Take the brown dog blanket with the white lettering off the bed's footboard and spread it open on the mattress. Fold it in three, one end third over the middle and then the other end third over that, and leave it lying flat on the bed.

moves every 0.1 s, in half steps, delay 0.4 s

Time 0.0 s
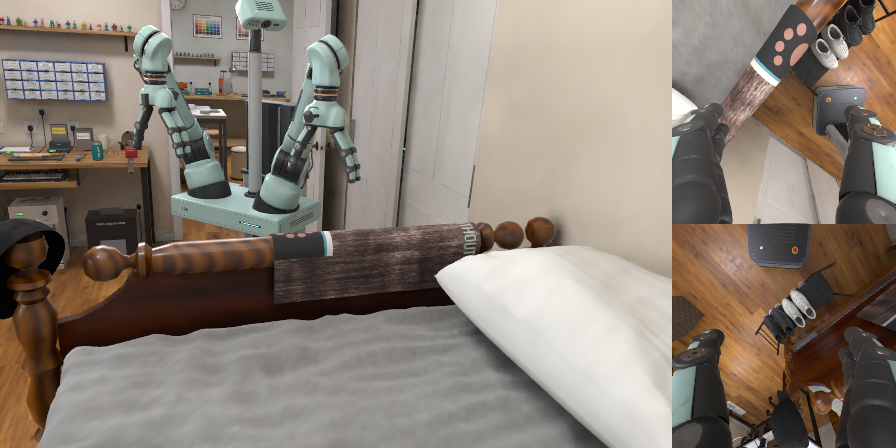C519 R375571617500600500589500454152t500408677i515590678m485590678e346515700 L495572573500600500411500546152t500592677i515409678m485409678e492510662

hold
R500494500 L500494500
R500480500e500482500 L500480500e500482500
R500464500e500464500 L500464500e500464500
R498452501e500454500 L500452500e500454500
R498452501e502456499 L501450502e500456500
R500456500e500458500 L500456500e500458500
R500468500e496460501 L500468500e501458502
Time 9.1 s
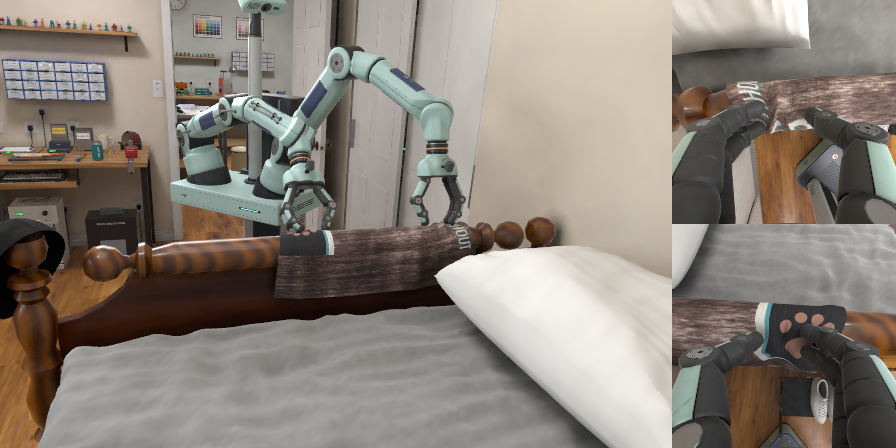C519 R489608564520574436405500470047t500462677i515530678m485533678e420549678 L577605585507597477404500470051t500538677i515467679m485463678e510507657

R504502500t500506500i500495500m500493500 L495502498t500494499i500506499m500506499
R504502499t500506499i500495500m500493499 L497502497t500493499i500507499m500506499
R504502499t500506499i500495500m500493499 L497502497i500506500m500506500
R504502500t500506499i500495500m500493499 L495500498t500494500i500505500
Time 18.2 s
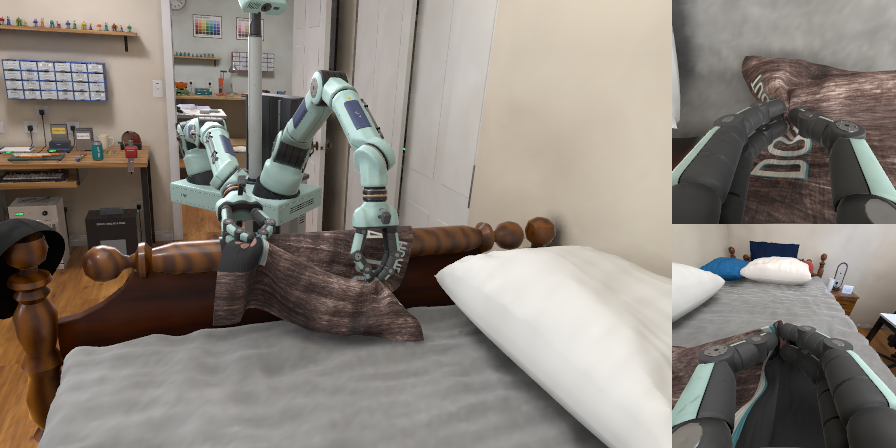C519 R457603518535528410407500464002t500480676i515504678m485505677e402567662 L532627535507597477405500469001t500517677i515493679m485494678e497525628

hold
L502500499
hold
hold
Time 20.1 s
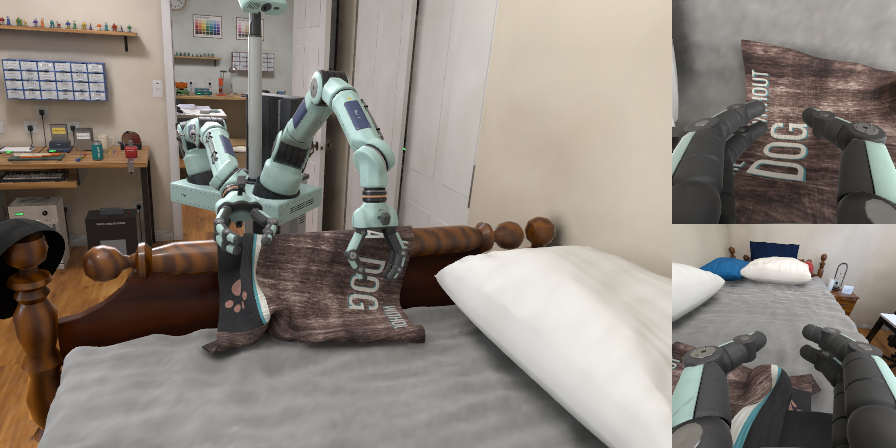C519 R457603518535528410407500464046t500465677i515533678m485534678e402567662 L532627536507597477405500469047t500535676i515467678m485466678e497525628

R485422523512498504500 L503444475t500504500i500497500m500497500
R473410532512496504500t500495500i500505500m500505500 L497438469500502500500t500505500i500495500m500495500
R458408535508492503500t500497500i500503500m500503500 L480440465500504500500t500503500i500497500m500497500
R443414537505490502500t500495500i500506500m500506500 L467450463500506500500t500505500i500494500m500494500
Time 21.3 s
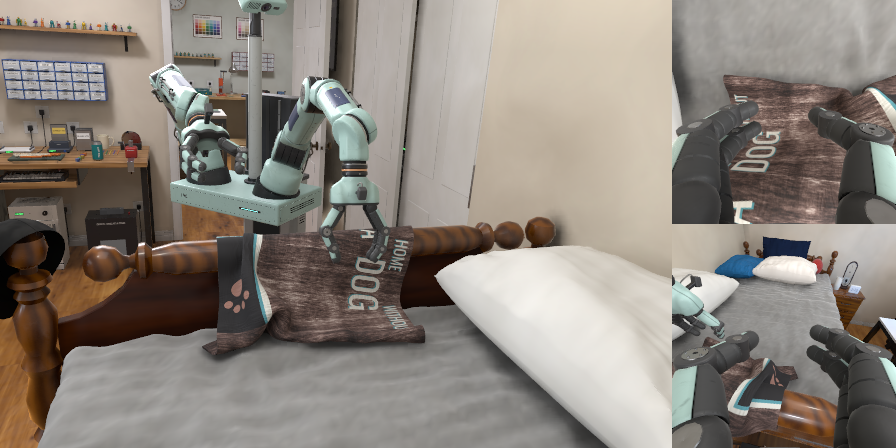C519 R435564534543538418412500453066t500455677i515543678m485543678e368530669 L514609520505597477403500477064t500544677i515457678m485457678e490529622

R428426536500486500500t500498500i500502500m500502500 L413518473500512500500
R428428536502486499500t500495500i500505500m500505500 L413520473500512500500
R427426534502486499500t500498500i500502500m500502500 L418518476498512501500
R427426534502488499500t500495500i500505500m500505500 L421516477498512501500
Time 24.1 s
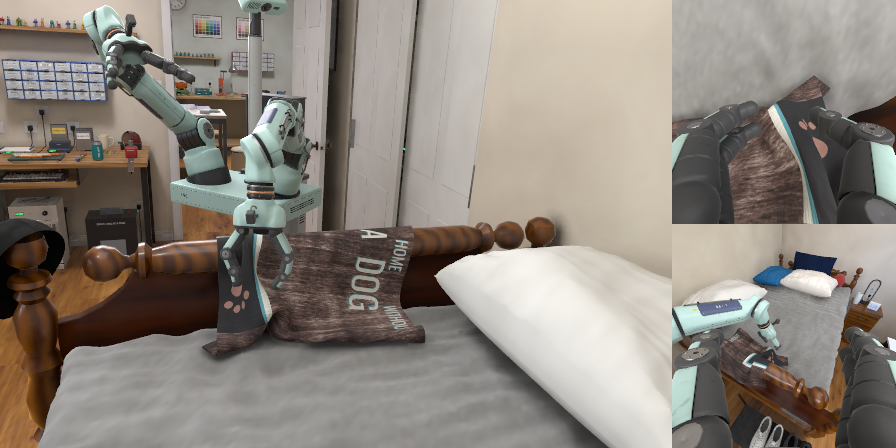C519 R393518557563539433427500431152t500408677i515591678m485591678e328523684 L463620504500597475400502507065t500544677i515457678m485457678e466545610

L476498483493536488500
L476498483493534488500
L475498484495534487500
L475496484493536488500
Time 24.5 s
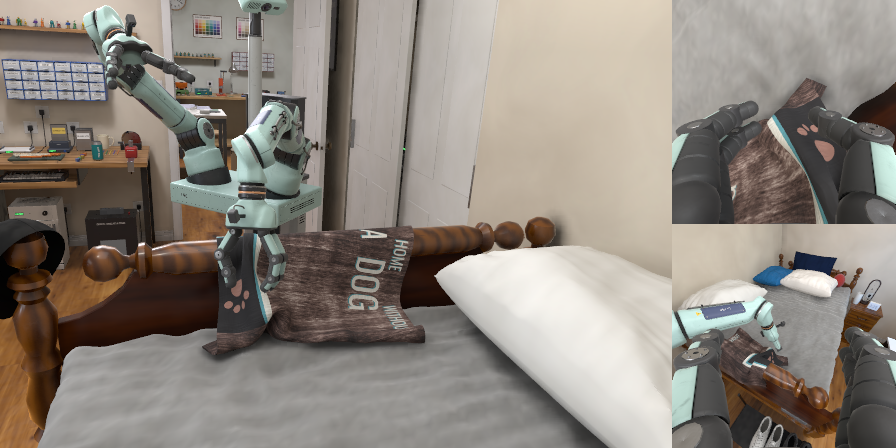C519 R393518557563539433427500431152t500408677i515591678m485591678e328523684 L459619500502596471406511531065t500544677i515457678m485457678e464547609

L473498485493536488500
L473498487493536488500
L472498487493536488500
L470498488493534488500
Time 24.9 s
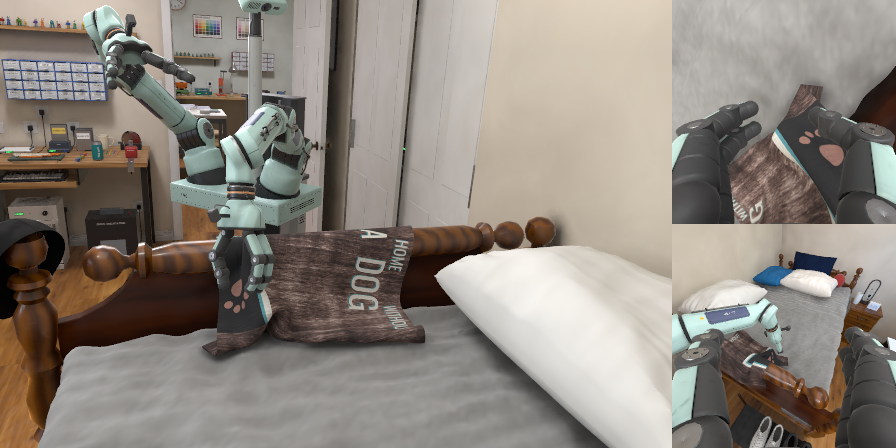C519 R393518557563539433427500431152t500408677i515591678m485591678e328523684 L453619497502594466419521554065t500544677i515457678m485457678e461549608

L470498488495534487500
L470498490496536489500
L470498490494536490500
L471500492493536488500
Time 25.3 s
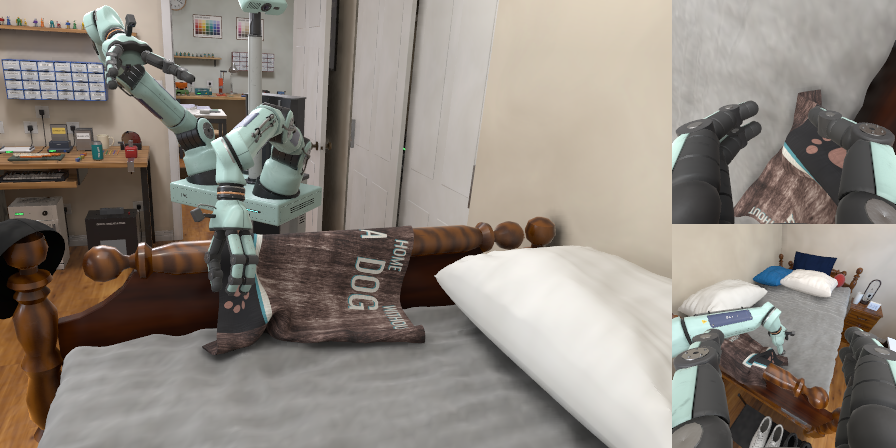C519 R393518556563539433427500431152t500408677i515591678m485591678e328523684 L448618493501592461438531572065t500544677i515457678m485457678e459549608

L469500492493536488500
L469498492493534488500
L469500492493534488500
L468500495494536490500
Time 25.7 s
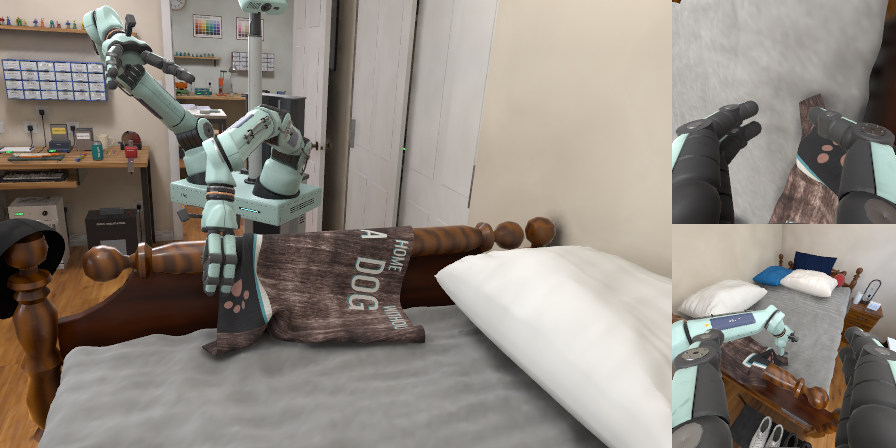C519 R393518556563539433427500431152t500408677i515591678m485591678e328523684 L441618491499591458462539584065t500544677i515457678m485457678e457550608

L470508494496536489500
L473518495495534487500
L481544496496526491500
L494568496498516494500
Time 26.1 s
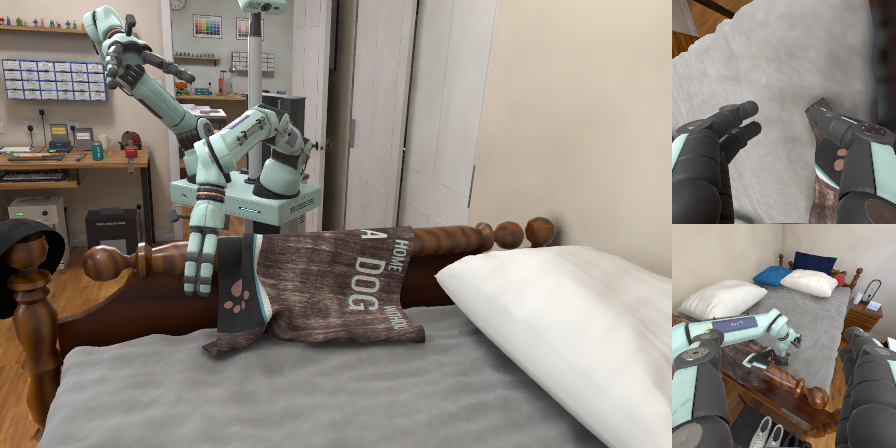C519 R393518557563539433427500431152t500408677i515591678m485591678e328523684 L434618489496589454489545588065t500544677i515457678m485457678e456550608

L507584495
L511580496502500499500
L512564498
L511548502
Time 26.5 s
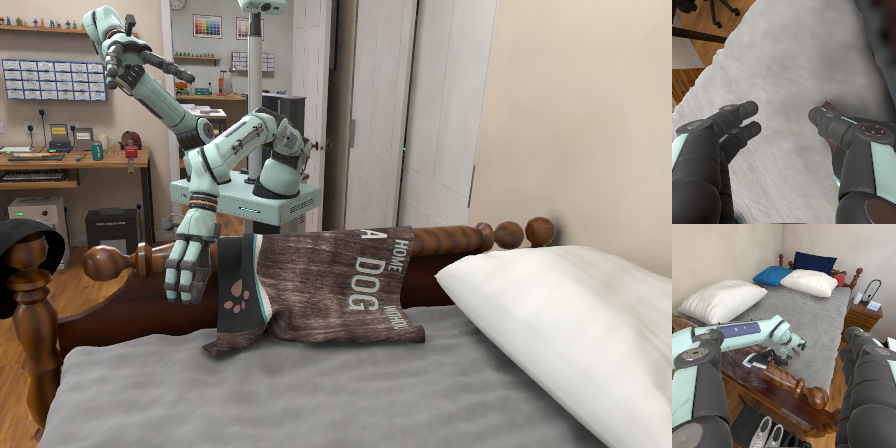C519 R393518557563539433427500431152t500408677i515591678m485591678e328523684 L429624488492588453512548587065t500544677i515457678m485457678e455553607

L512538504502498499500
L514532503
L513530501502498499500
L513526501503498501500
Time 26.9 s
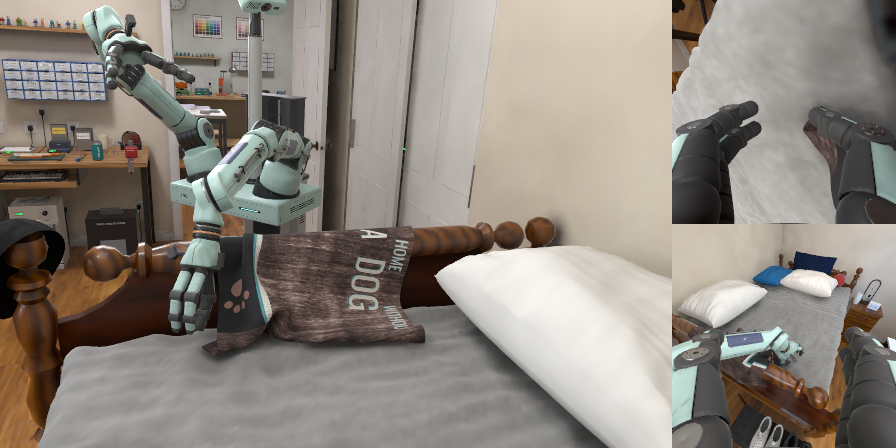C519 R393518556563539433427500431152t500408677i515591678m485591678e328523684 L432640488493588454514547587065t500544677i515457678m485457678e456561605

L510518503
hold
L500500500
hold
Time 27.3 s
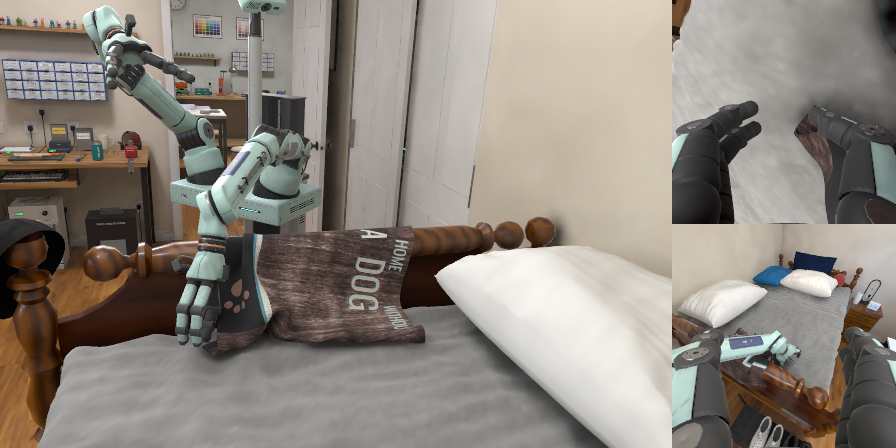C519 R393518557563539433427500431152t500408677i515591678m485591678e328523684 L434647488493589455512545588065t500544677i515457678m485457678e457564604

Lt500501500
hold
L500502496497500499500t500502500
L500502489496500500500
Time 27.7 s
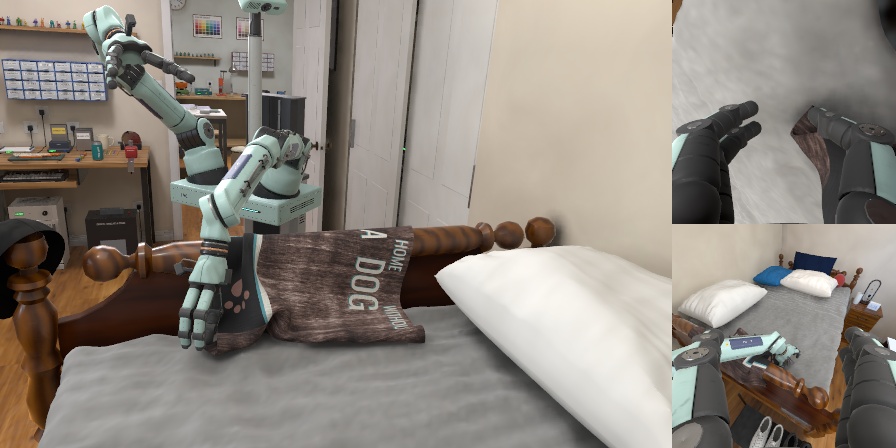C519 R393518557563539433427500431152t500408677i515591678m485591678e328523684 L435649488493589456512545589064t500544676i515457678m485457678e458565604

L500502477490500502500
L501500463482500503500
L503500456477498502500t500500501
L506500453475498503500
L512500453474498504500
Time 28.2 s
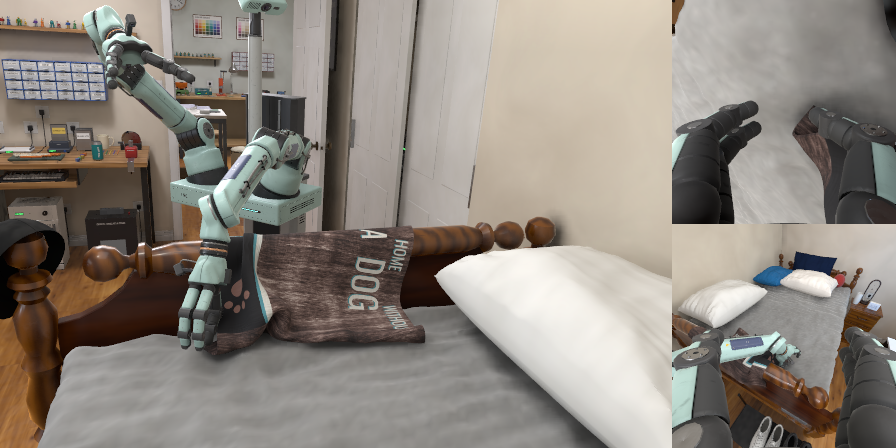C519 R393518557563539433427500431152t500408677i515591678m485591678e328523684 L435648487493589454512547588066t500545676i515457678m485457678e457566604

L519502454474498504500
L526502456475496503500
L531502458477496502500
L528502466479496502500
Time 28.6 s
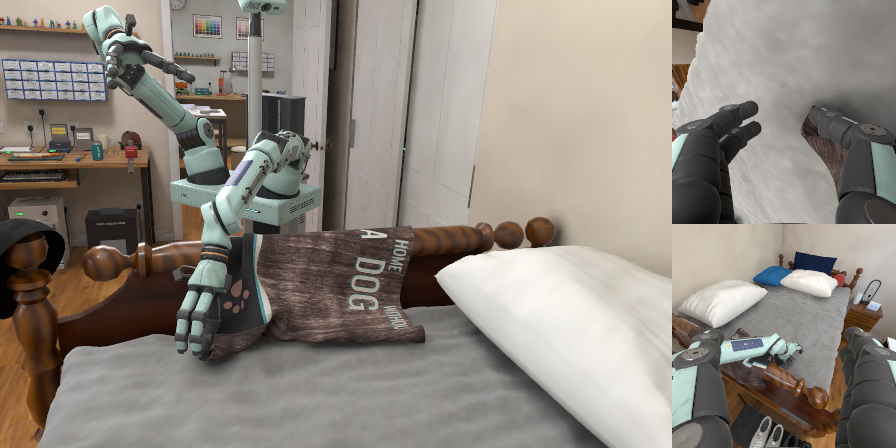C519 R393518557563539433427500431152t500408677i515591678m485591678e328523684 L436647478492580441510559580065t500545677i515457678m485457678e458569603

L522504474484498502500
L513504484
L507504491496498500500t500502500
hold
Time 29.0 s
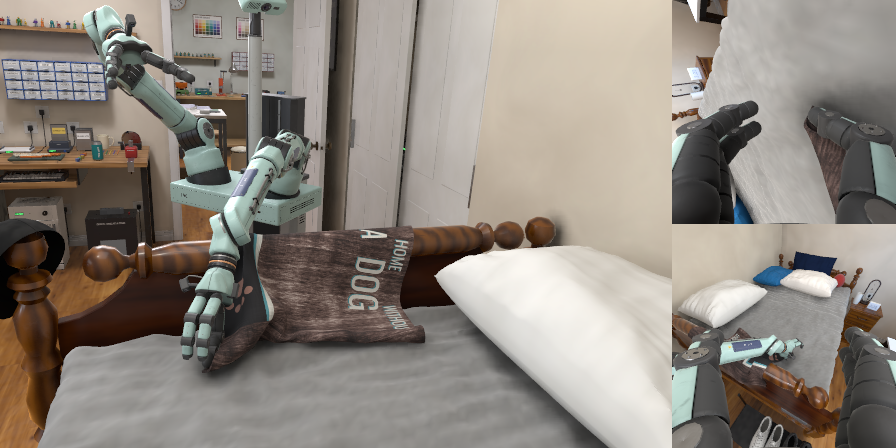C519 R393518557563539433427500431152t500408677i515591678m485591678e328523684 L441646469493570429507571570064t500544677i515457678m485457678e460572603

Lt500503500
hold
hold
hold
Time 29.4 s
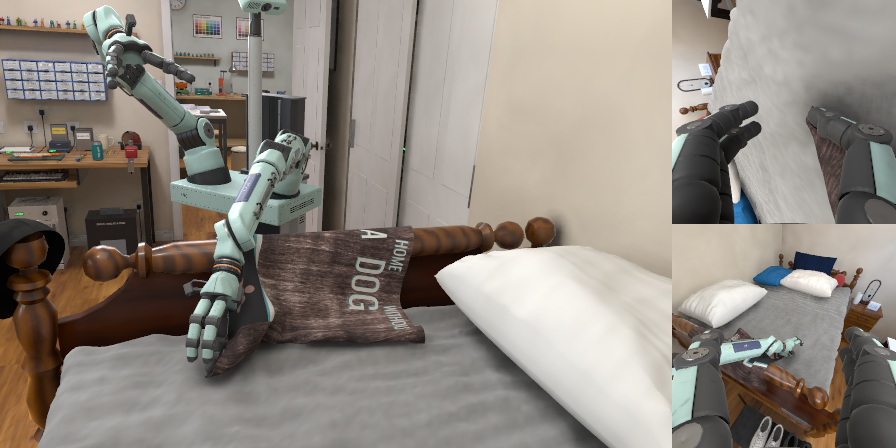C519 R393518557563539433427500431152t500408677i515591678m485591678e328523684 L443646466493566425506575566064t500543677i515457678m485457678e461574602

Lt500503500
L502504499
hold
Lt500504501
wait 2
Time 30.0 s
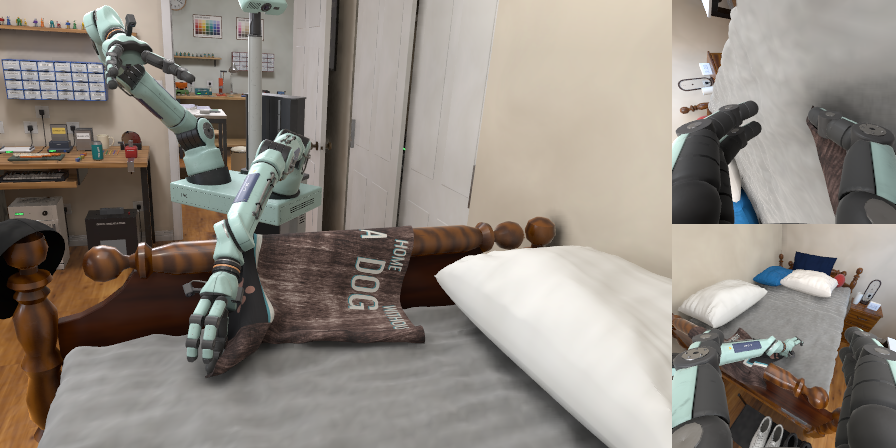C519 R393518557563539433427500431152t500408677i515591678m485591678e328523684 L443646466493566425506575566064t500544676i515457678m485457678e460574602

hold
L501494497
L502480495
L503454492
L506432493501498502500t500499500
L505432502505488509500t500498499
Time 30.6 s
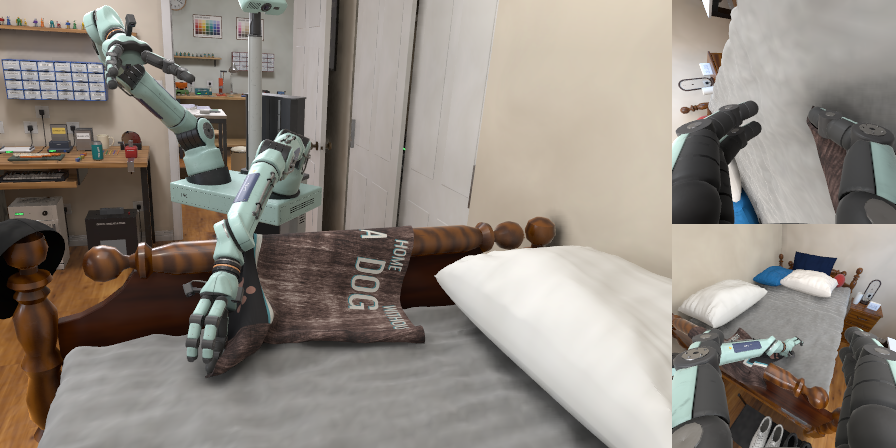C519 R393518557563539433427500431152t500408677i515591678m485591678e328523684 L443646466493566425506575565065t500544677i515457678m485457678e460574602

L504448516509476514500t500497499
L503466525511472517500
L504478528512470519500t500499500
L507486529513468518500e492472507
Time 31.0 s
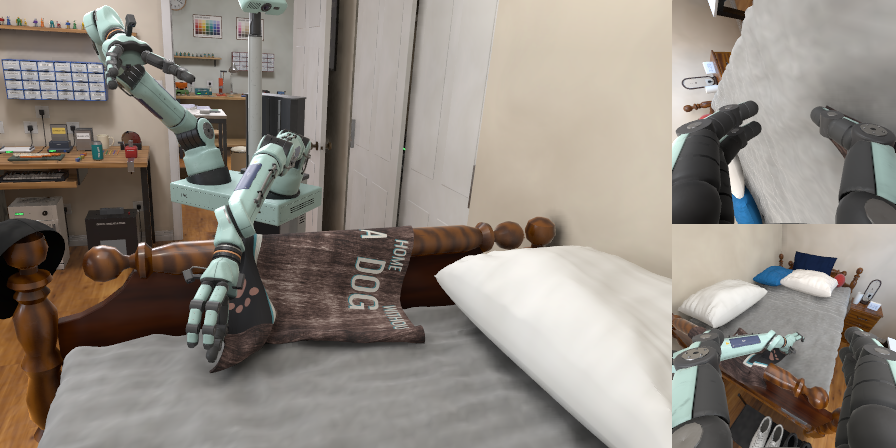C519 R393518557563539433427500431152t500408677i515591678m485591678e328523684 L445636465494566425504575566067t500547677i515457678m485457678e461571603

L506488528513468517500
L503490529513470517500
L503486529511470517500
L507486529512470519500
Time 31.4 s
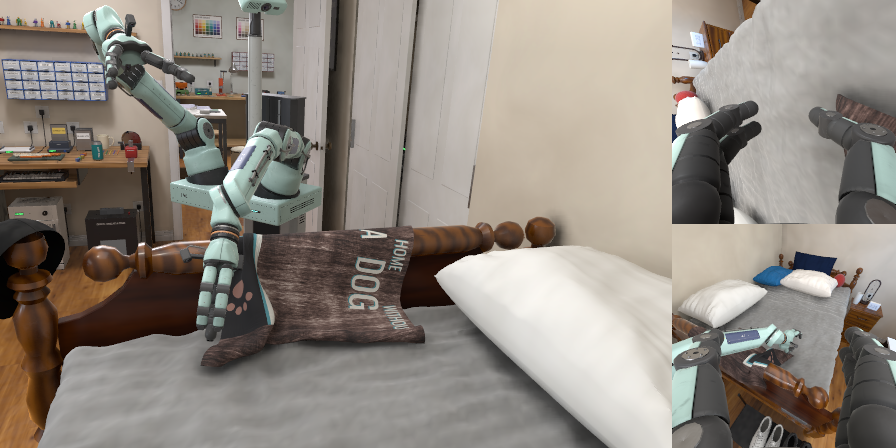C519 R393518557563539433427500431152t500408677i515591678m485591678e328523684 L446629470500571430480569570065t500545676i515457678m485457678e458561605

L505488530513470518500
L506488528513468518500
L504488528513470517500
L504488528513470517500
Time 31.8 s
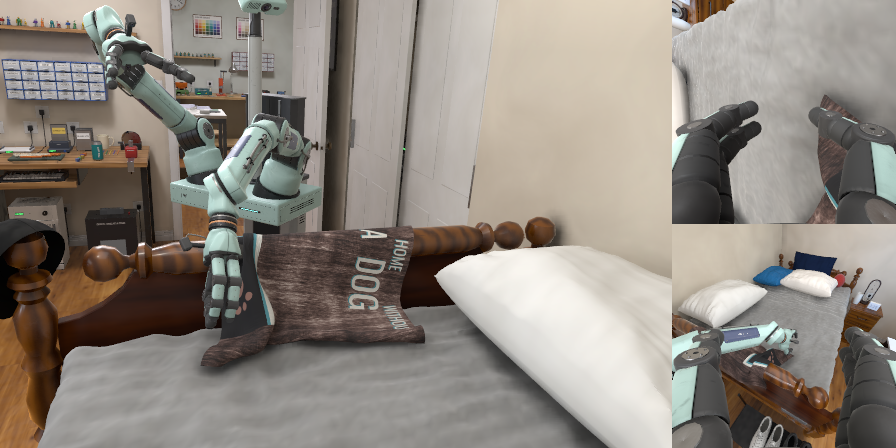C519 R393518557563539433427500431152t500408677i515591678m485591678e328523684 L447627476505577437455558568065t500544676i515457678m485457678e456556606

L504488528513470518500
L506488528512470519500
L509488529511470517500
L507486529513470517500
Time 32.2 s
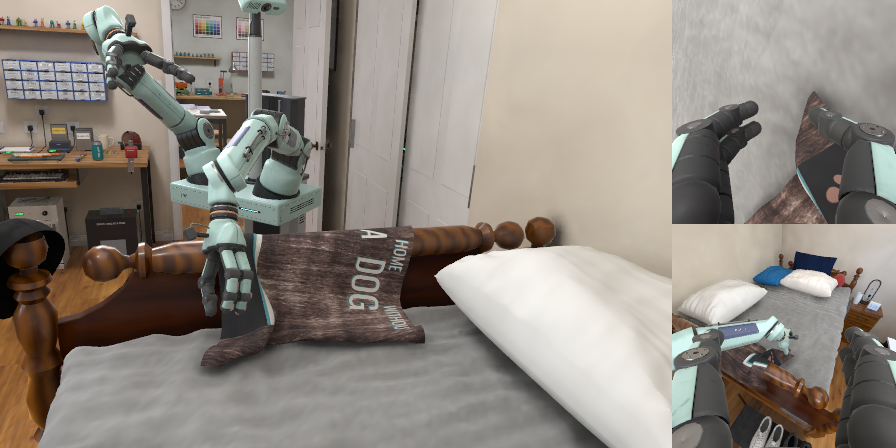C519 R393518556563539433427500431152t500408677i515591678m485591678e328523684 L448624483507584446434545560065t500544676i515457678m485457678e455553607

L507488529513470518500
L506490528513468518500
L506488528513468518500
L507488529513470518500
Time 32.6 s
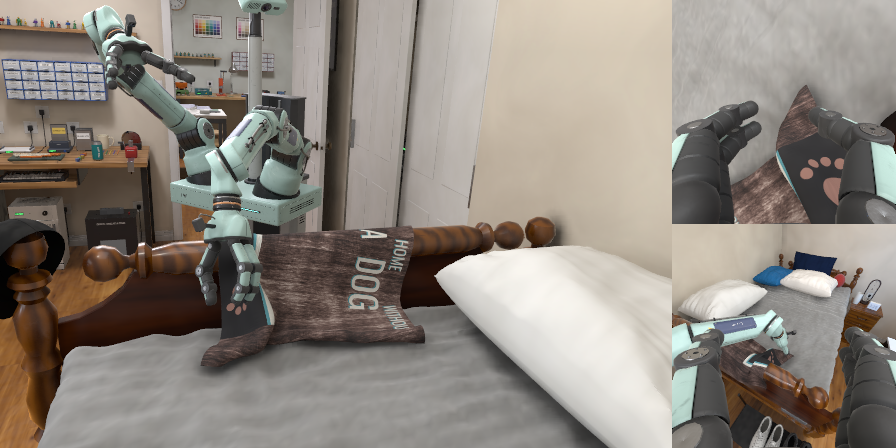C519 R393518557563539433427500431152t500408677i515591678m485591678e328523684 L449622489507589454416530546065t500544676i515457678m485457678e456550608

L507488529511472517500
L506490526510474515500
L504490522509478514500
L504494516508484510500
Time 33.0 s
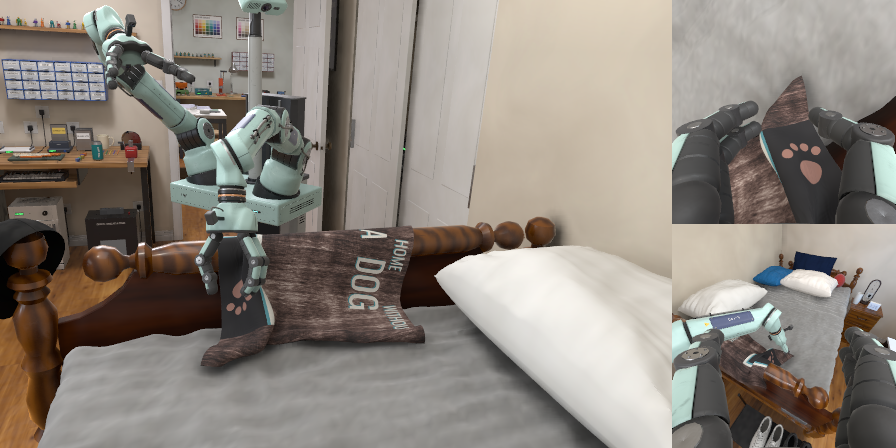C519 R393518557563539433427500431152t500408677i515591678m485591678e328523684 L450619495504593464405514527065t500544676i515457678m485457678e457550608

L502496510505490507500
hold
hold
hold
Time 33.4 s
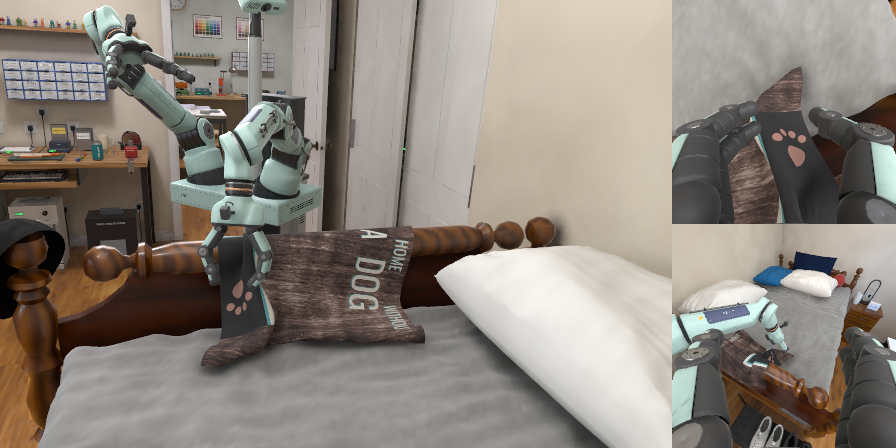C519 R393518557563539433427500431152t500408677i515591678m485591678e328523684 L452617500499596471401502510065t500544676i515457678m485457678e459547609

L502504499499502498500
L504510499501508497500
L504518500500516496500
L506528500500522494500
L506536500499528492500
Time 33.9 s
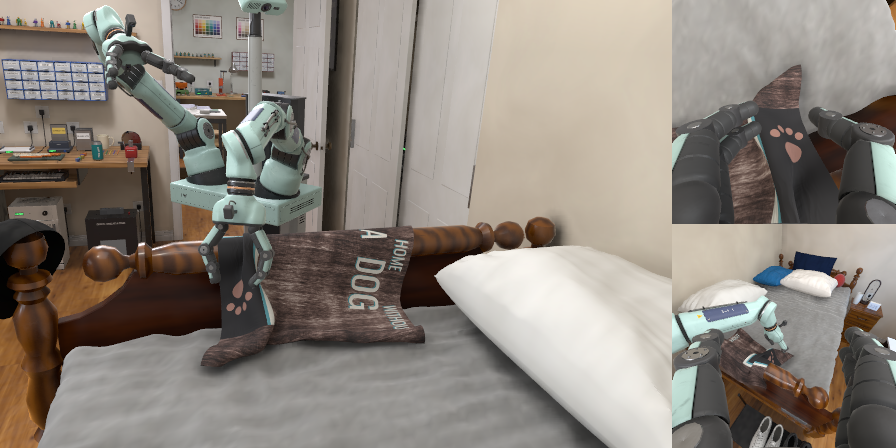C519 R393518557563539433427500431152t500408677i515591678m485591678e328523684 L452617501498596472400500507065t500544676i515457678m485457678e460547609

L508540499499534492500
L507542497499536492500
L506542498498536490500
L504544500498534490500
